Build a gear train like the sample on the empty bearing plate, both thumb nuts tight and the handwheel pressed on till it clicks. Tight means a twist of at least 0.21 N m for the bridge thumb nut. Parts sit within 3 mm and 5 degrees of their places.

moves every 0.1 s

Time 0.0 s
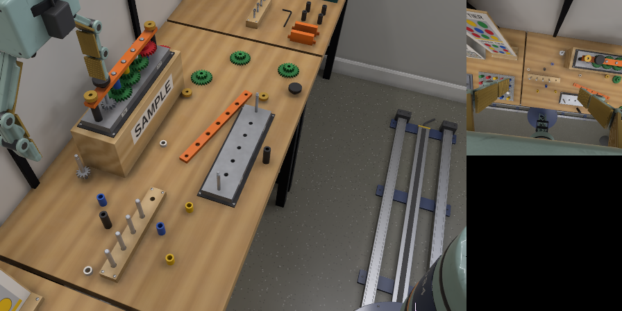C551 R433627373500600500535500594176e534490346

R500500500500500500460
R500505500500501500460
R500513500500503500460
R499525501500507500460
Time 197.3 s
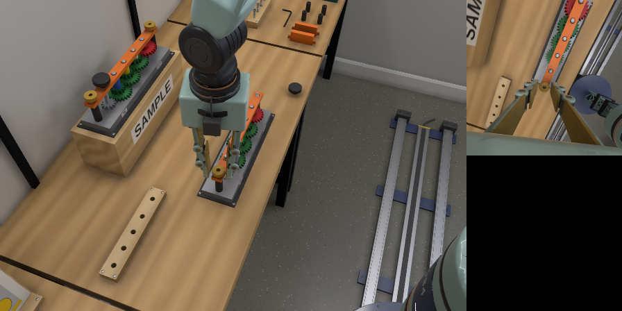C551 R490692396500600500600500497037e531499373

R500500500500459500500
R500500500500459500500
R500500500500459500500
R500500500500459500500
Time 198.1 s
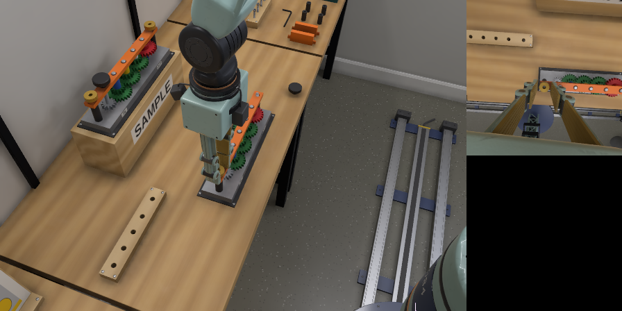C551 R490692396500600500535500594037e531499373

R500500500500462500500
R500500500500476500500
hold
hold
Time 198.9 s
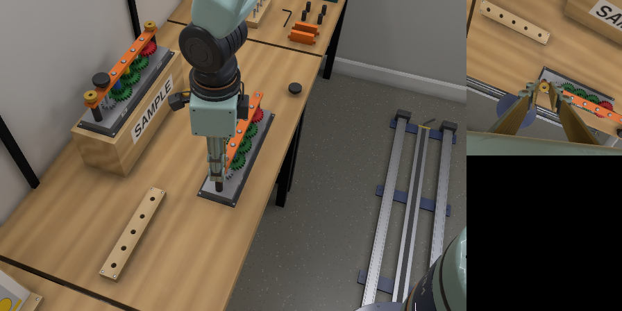C551 R490692396500600500507500600027e531499373

hold
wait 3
R500500500500515500500
R500500500500530500500
R500499500500536500500
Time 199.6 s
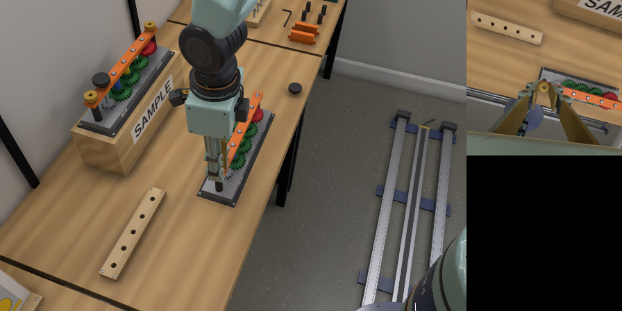C551 R490692396500600500528500596027e531499373

R500499500500535500500
R500499500500535500500
R500499500500536500500
R500498500500536500500
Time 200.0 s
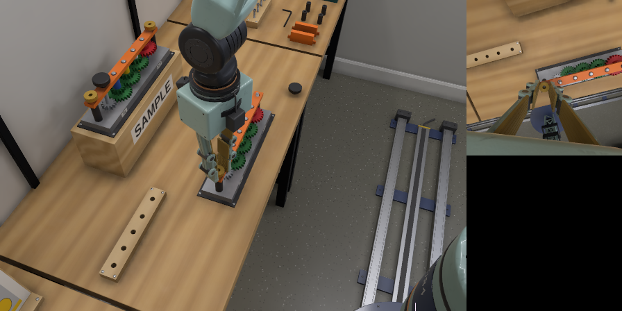C551 R490692396500600500574500568027e531499373

R500498500499535500500
R500498500499535500500
R500498500500536500500
R500497499501536500500
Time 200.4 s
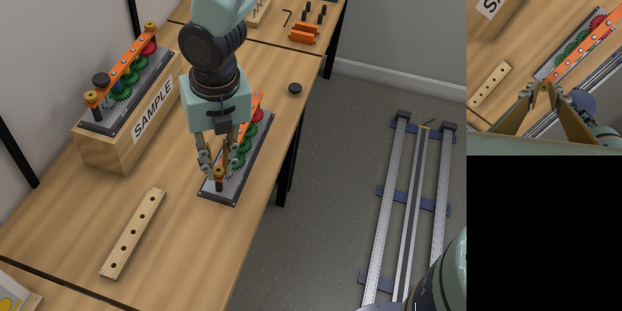C551 R490692396500600500598500520027e531499374

R500497499500535500500
R500497500499536500500
R500497500499538500500
R500497500501539500500
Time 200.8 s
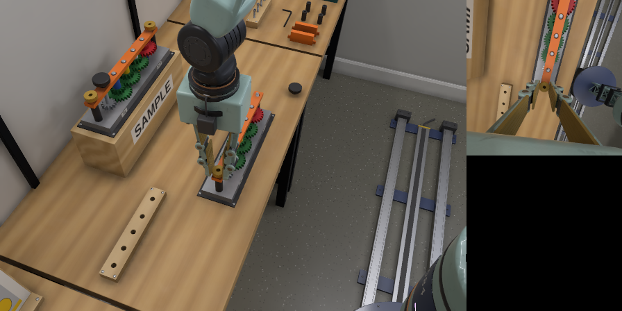C551 R490692396500600500594500466027e531499374

R500497500501538500500
R499498499500539501500
R500498500499540501500
R500499500500539501500
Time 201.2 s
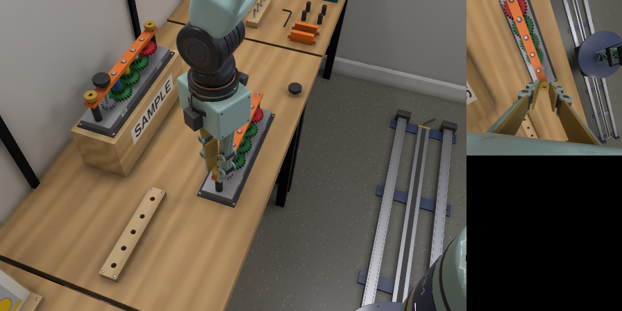C551 R490692396500600500560500420027e531499373

R500499500499538500500
R500499500500539500500
R500499500500539500500
R500500500500539500500
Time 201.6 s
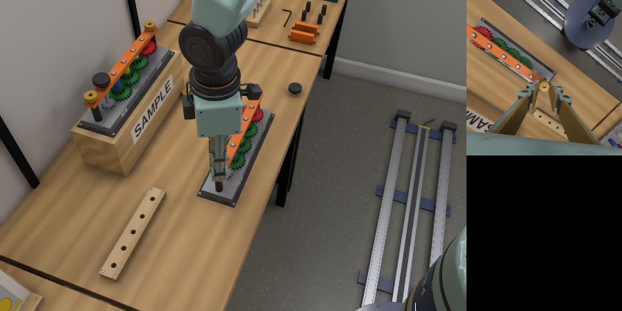C551 R490692396499600500506500400027e531499373

R500500500500536499500
R500500500500523500500
hold
hold
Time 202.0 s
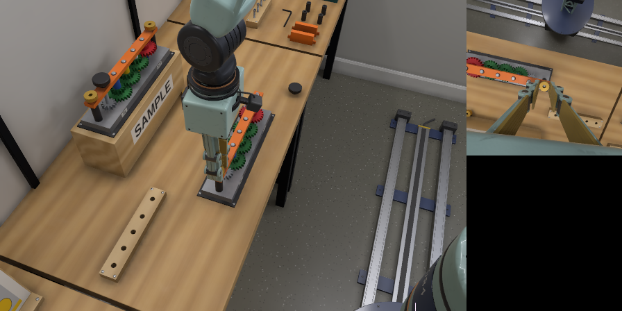C551 R490692396500600500472500404027e531499373

R500500499500500500515
R500500500500500500513
hold
hold
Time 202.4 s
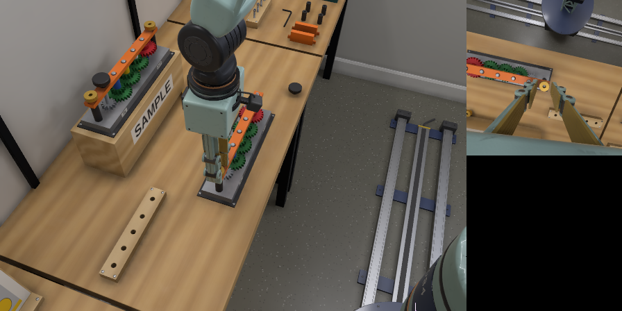C551 R490692396500600500472500404040e531499373

hold
hold
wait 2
R500491500
R500482501500499500500
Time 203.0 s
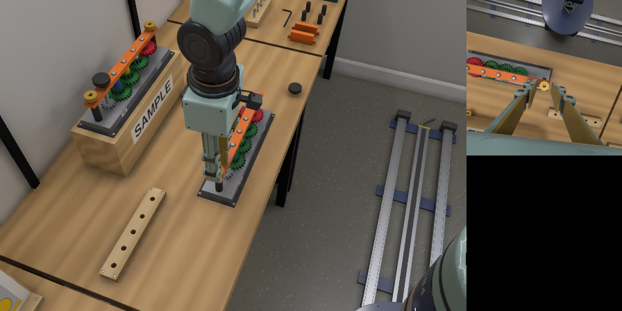C551 R490689396500600500473500404040e532498373

R498474508500492500500
R495474517500482499506
R493476527500472498500
R491480533500465498500
